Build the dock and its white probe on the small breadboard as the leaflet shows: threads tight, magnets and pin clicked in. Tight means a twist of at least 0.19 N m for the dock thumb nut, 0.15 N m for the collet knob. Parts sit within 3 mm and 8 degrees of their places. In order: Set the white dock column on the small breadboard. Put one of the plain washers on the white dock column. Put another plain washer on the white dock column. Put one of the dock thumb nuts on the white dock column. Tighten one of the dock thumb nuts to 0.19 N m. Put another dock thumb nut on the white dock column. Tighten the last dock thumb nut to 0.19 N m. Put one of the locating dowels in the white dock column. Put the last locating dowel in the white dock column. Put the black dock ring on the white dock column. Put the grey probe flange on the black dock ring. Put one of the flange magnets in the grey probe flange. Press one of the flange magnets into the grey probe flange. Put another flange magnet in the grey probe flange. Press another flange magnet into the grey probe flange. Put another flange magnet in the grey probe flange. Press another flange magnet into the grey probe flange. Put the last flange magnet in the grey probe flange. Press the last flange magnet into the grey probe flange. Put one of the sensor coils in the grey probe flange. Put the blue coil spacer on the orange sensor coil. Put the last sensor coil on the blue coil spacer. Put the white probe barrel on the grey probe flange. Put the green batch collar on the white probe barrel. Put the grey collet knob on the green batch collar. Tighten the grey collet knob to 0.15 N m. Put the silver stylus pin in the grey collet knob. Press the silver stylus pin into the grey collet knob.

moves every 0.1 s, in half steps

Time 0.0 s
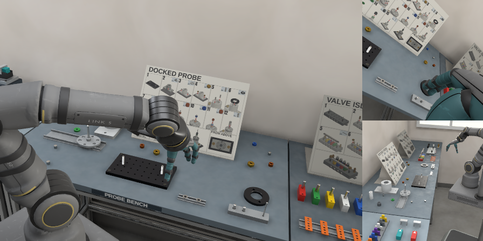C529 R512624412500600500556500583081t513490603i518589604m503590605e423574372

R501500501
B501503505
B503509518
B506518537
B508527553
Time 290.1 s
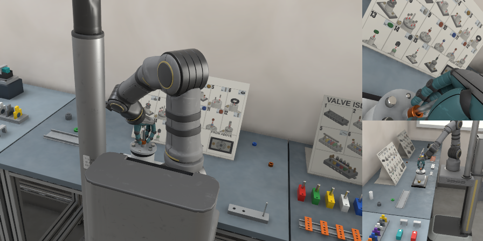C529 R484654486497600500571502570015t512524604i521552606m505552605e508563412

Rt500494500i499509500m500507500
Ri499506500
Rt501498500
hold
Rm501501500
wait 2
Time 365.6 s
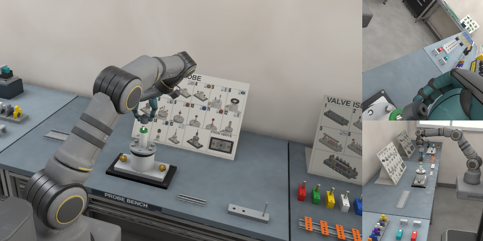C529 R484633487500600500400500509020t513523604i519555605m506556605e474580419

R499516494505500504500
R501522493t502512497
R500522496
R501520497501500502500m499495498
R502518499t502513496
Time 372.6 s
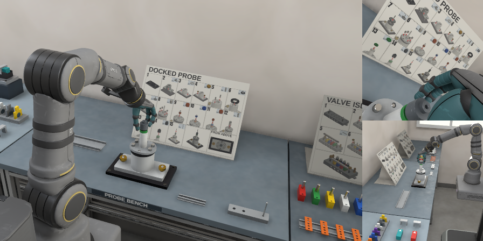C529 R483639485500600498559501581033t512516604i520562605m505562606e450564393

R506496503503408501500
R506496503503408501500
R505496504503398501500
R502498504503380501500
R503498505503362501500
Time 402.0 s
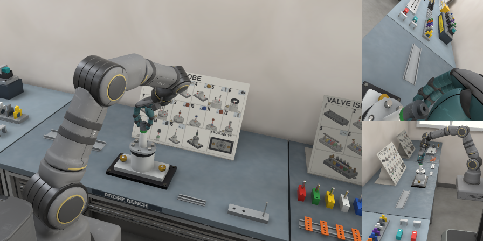C529 R484640486500600500426500567020t512523604i520555605m505555605e465570408

R502500499500650500500
R502498499502638499500
R502500499502624499500
R500500500502610499500
R501498502502600499500
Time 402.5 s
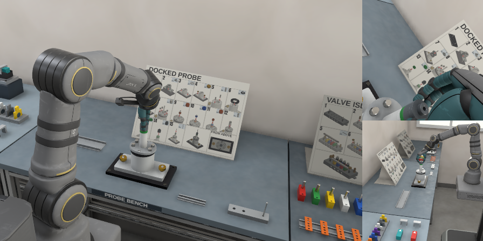C529 R484640485500600499501501600019t513523604i520556605m505555605e453564394

R499498503502594499500
R499498503502590499500
R499500503502596499500
R502498504501608497500
R503498505501622497500
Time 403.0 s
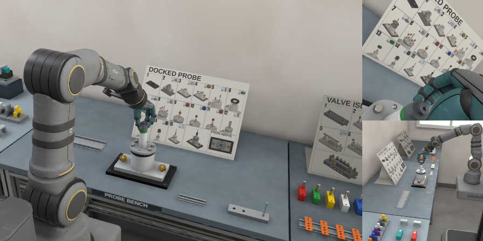C529 R483640485498600500566502575019t513524604i520556605m505556605e450564394

R503498505500634496500
R505498504500644496500
R505498504498650496500
R504498503498654496500
R501498502496656497500
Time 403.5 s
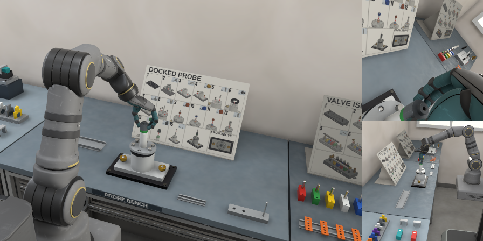C529 R484640486499600501600501491019t513524604i520556605m505556605e452568410

R500500500497656499500
R500500500497654499500
R500500500497640499500
R500498500496598500500
hold
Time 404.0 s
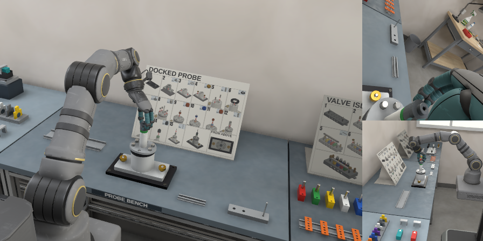C529 R484640486500600501549501413019t513524604i520556605m505556605e455583431

R500498500498520501500
hold
hold
hold
Rt501509498i499495499m500495499
Rt500502500i500499500m500499500
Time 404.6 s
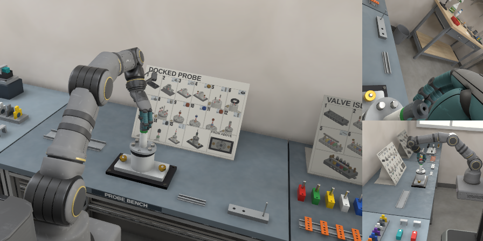C529 R484640486500600500541500409020t513523604i520556605m505556605e456585432

Rt500499500i500501500m500501500
Rt500499500i500501500m500502500
Rt500499500i500502500m500502500
Rt500498500i500502500m500502500
Rt500497500i500504500m500503500
Rt500496500i500503500m500503500
hold
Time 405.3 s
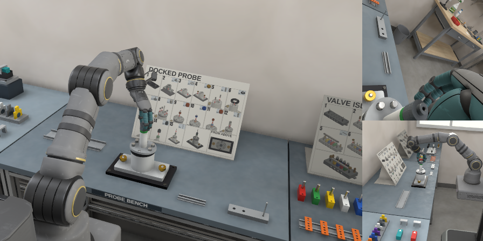C529 R484640486500600500541500409028t512520604i520560605m505560605e456585432

hold
Rm500501500
hold
R502500499500494500500
R502500499500470500500e500482482
R501500497500440500500i500501500
R501498497500400500500
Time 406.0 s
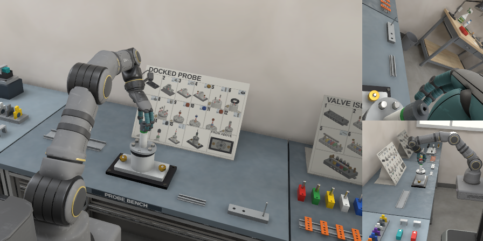C529 R484640486500600500556500417032t512517604i520562605m505562605e456583430

R501496497500372500500
R499496498500352500500
R498496496499344498500
R500498496499342498500
R500498496499340498500
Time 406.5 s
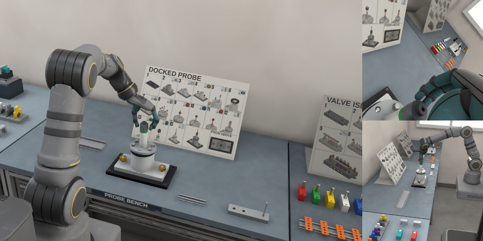C529 R484640486500600500600500500032t512517604i520562605m505562605e452569411

R501498497500342500500
R501498497500348500500
R502498499503366501500
R503498501503386501500
R505496502504400500500
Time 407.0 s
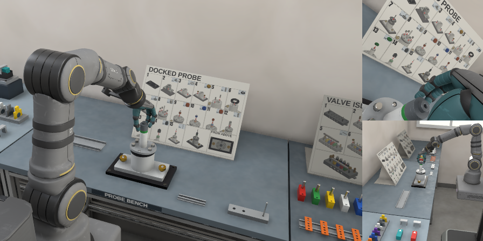C529 R483640485500600498559502581032t512517604i520562605m505562605e450564393

R507496501503408501500
R507496501503410501500
R506496503502408499500
R505498504502400499500
R502498504503380501500
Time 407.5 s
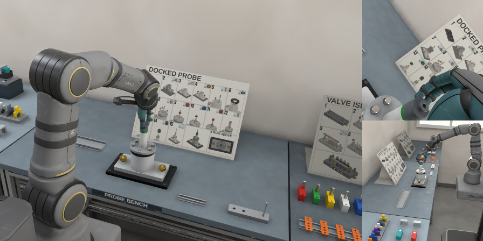C529 R484640485500600498501502600032t512517604i520563605m505562605e452564394

R500498504503360501500
R500496504504346503500
R500498504502340504500
R501500502501340502500
R502500499499340503500
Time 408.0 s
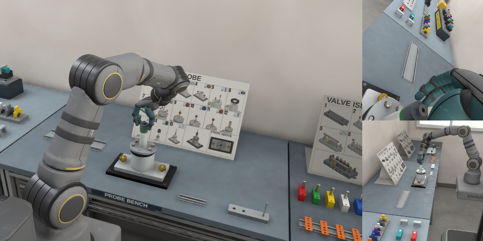C529 R484639486501600500422501562032t512517604i520563605m505562605e465570409

R501502497498340501500
R501500497498358501500
R501502497498402501500
hold
hold
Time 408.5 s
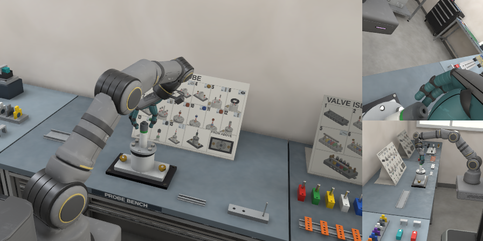C529 R484639485500600500401500483032t512517604i520563605m505562605e474583424

R502500499
hold
hold
hold
R500500500t501504500i500496500m500495500
R499500503t501505500i500491500
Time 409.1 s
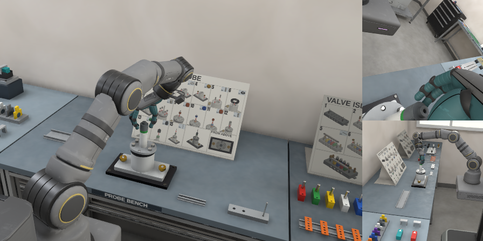C529 R484639485500600500402500482029t512519604i520560605m505560605e474584424

Ri500495500m500495500
R499500503t500504500i500495500m500495500
R499500503t500501500i499500500m500499500
R499500503500504500500t500506499i499498500m500498499
R499502503500524500500t500510497i499496499m500496498
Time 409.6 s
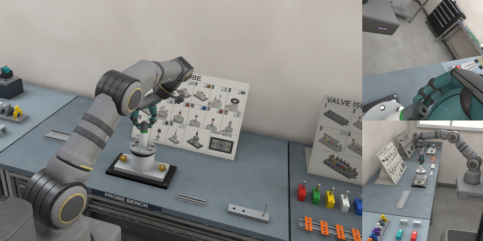C529 R484640486500600500402500483022t513521604i519556605m505556605e474584424

R501502502500552500500t500511497i500495499m500495498
R500504500500592500500t501512497i500494498m500493498
R500504500500622500500t501512497
R500504500500644500500
R500502500500652500500t501514497i499494499
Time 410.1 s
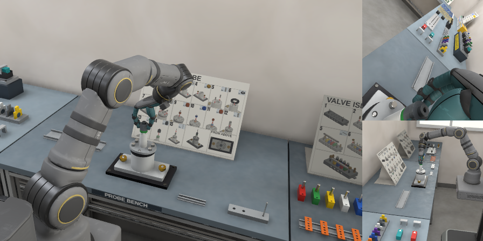C529 R484640486500600500412500548020t513522604i520554605m505555605e469575414

R502502499502656499500t501516496m500493498
R502502499502654499500t501517495
R502502499502646499500i499494498
R504504498500634500500t502516495m499492497
R504504498500622500500
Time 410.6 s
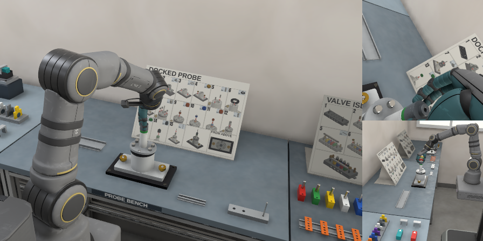C529 R484640486500600499492501600019t512523604i520555605m505556605e455565397

R503502501502608499500
R501502502502598499500
R499502503502592499500
R499502503502594499500
R502502504499598498500
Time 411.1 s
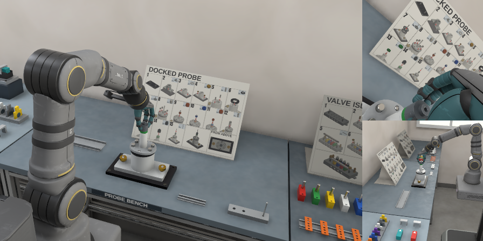C529 R483640485499600499549501587019t512524604i520555605m505557605e450564393

R504502503501604497500t503514496i499492498
R504502503500610496500
R504500503500612496500
R504500503500606496500
R504500503499592498500
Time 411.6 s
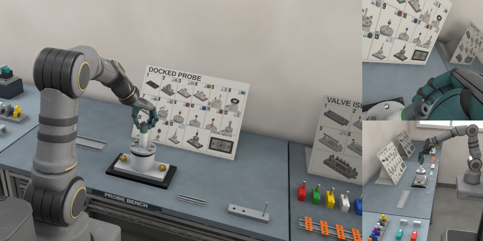C529 R484640486499600501596501528019t511524604i521554605m505556605e450565401

R503500501499562498500
R503502501499536498500
hold
Rt506514496m500490496
hold
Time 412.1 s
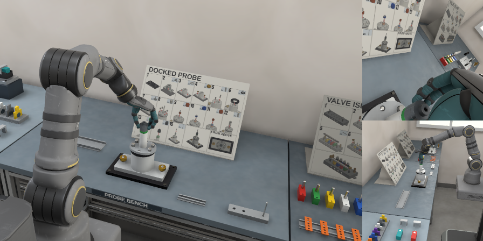C529 R484640486500600501600500507019t511524604i521554605m505556605e451567407

hold
R503502501498524501500
R503502501498542501500t507515496i498493498
R503502501498544501500
hold
R500502500500514500500
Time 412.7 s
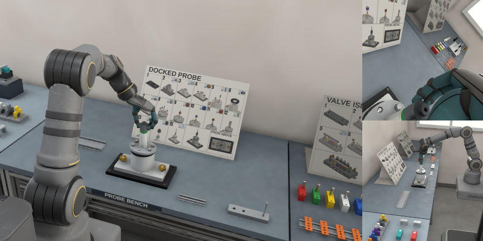C529 R484640486500600500599500488019t511523604i521553605m505556605e451569412

hold
Rt508515496
hold
R500502500500504500500
R502502499500520500500
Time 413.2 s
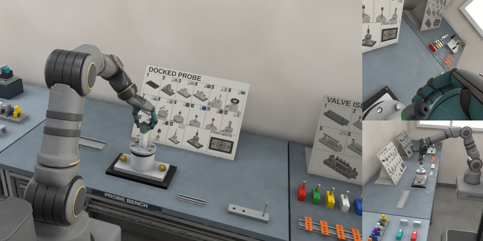C529 R484640486500600500599500486019t511523604i521553605m505556605e451569412

R502502499500534500500
R500502500498534501500t509515496m499491497
hold
hold
hold
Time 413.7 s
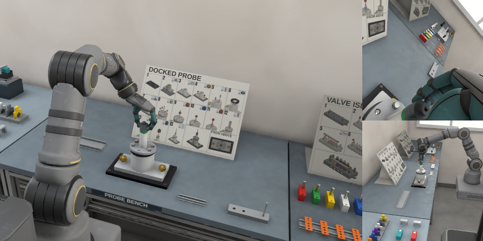C529 R484640486500600500595500470019t513523604i521553605m505556605e451571416

hold
Rt501513496i498494498
R500502500500500500500
R500502500500488500500
R500502500500476500500t500513496
R500502500500464500500
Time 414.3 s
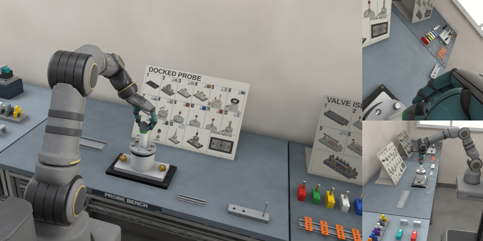C529 R484640486500600500597500476017t518525604i520552605m504556605e451571415

R501502502500462500500t499513496m501491497
R501500502500470500500
R500500500t497513496
hold
Rt495513495i499495498m500492497
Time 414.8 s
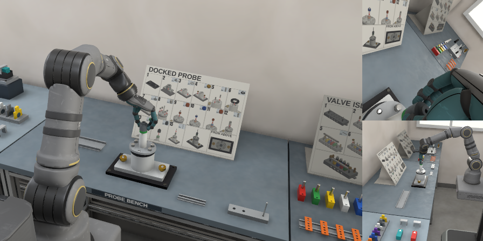C529 R484640486500600500600500491017t519524604i519552605m505555605e451569411

Rt494508497i500497499m500494498
Rt494510497
Rt494512496i500496499m500493497
Rt495514496m500492497
Rt497507499i499498500m500496499
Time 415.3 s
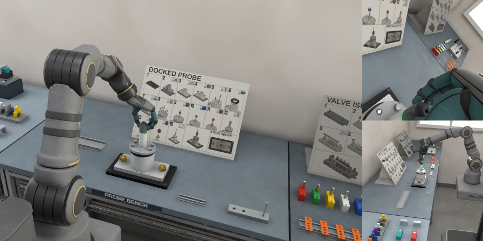C529 R484640486500600500600500491018t517523604i520553605m504556605e451569411

Rt501500500i499500500m500499500
Rt500499500i500501500m500501500
Rt500498500i500502500m500502500
Rt499498500i500502500m500502500
Rt499497500i500503500m500503500
Rt498494500i500507500m501506500
Rt497495500m501505500
Rt497496500i500505500
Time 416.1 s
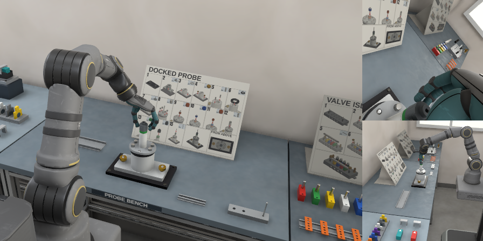C529 R484640486500600500600500491031t516517604i520560605m505562605e451569411

Rt497498500
hold
Ri500501501
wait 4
R502500499500474500500t500501500i500499500m500499500
R499498498500448500500
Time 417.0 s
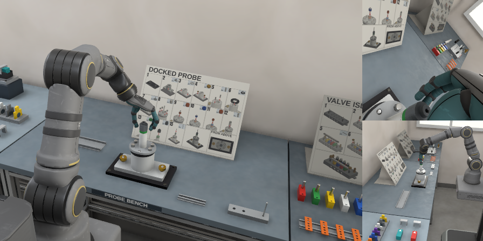C529 R484640486500600500600500492035t513515604i520563606m505563605e451569411

R500498496498416501500
R498496496500396500500
R500498496500382500500
R499498494500378500500
R501498493500384500500
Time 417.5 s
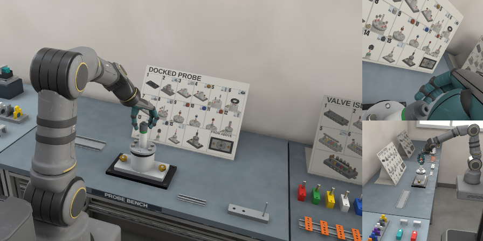C529 R483641485499600499583501556033t513516604i520562606m505562605e450564397

R502496495500394500500
R504496498502404499500
R506496499502408499500
R507496501502410499500
R507496501503424501500
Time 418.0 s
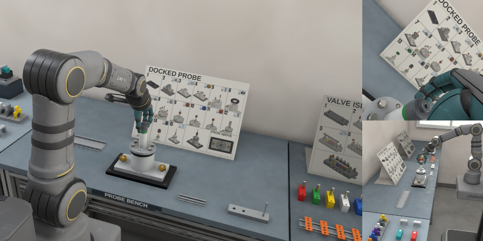C529 R483640484500600499536501593033t513516604i520562606m505562605e451563392

R504496503503450501500
R501496502503474501500
hold
hold
hold
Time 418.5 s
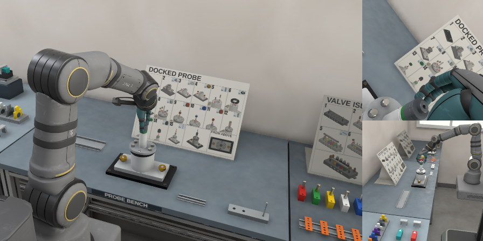C529 R484640484500600500509500600033t513516604i520562606m505562605e452564393

R501500502
Rt500505500i500494500m500495500
Rt500510500
R502500504t500504500i500493500m500495500
Rt500504500i500500499m500495500
R502500504t499500500i500497499m500499500
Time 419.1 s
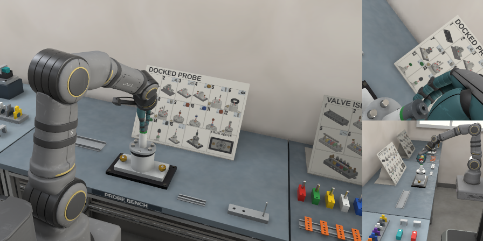C529 R484640485500600500509500600023t513522605i520558606m505557606e452564394

Rt500507499i499494499m500498499
R500500504t501512497i499492499m500496498
hold
R502500504500514500500t501512497i499492498m500495498
R502502504500540500500
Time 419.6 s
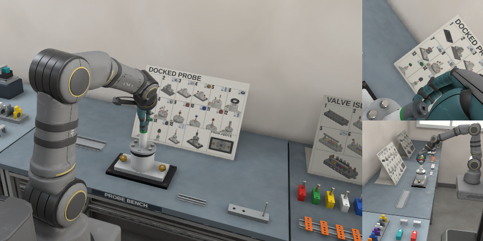C529 R484640485500600500510500600020t513523604i520556606m505556605e452564394

R502504504500564500500
R502504504500578500500
R500504504502578499500t503513496i499492498m500494498
R503504505502560499500t505515496i499491498m499493498
Rt507517495m499492498
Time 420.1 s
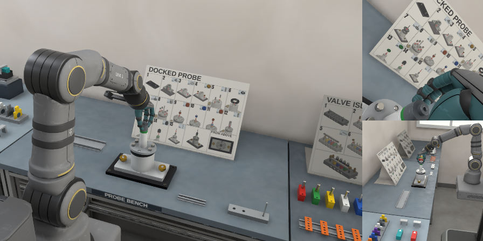C529 R484640486500600500551500586019t508523604i521554605m506556605e450564393

Rt509517495i498492498
hold
Rt510517495
hold
R501504502500502500500
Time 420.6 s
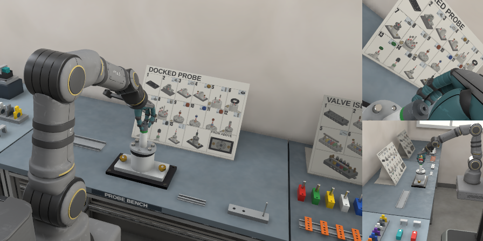C529 R484640486500600500557500582019t509523604i521554606m505555605e450564394

R501504502500516500500
R501502502500532500500t511517495
R504502503500534500500
hold
R503502501
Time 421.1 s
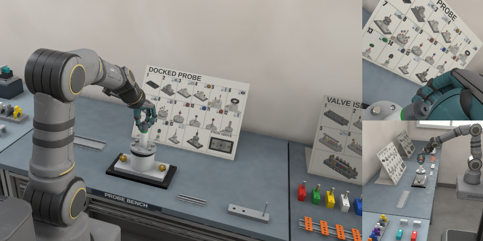C529 R484640486501600500567499574019t512523604i521554606m505555605e450564395

R503502501
hold
hold
R503502501498512501500
R503502501498520501500t509518494
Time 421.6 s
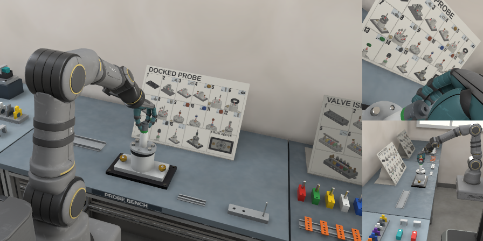C529 R484640486501600500571499571019t512523604i521554606m505556605e450564395

hold
hold
R503502501500506500500
hold
hold
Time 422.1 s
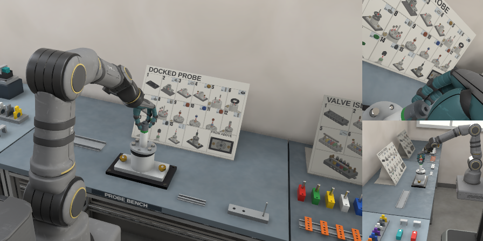C529 R484640486501600500575499566019t512523604i521554606m505556605e450564396

hold
R502504499499512503500
R502504499499520503500
R502502499500520500500
R503502501
R503502501500506500500
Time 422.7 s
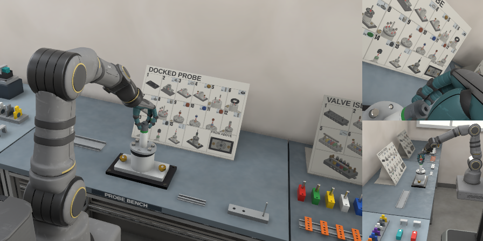C529 R484640486501600500580499560019t512524604i521554606m505556605e450564397

hold
hold
hold
R503502501500512500500
R503502501500520500500i497492497
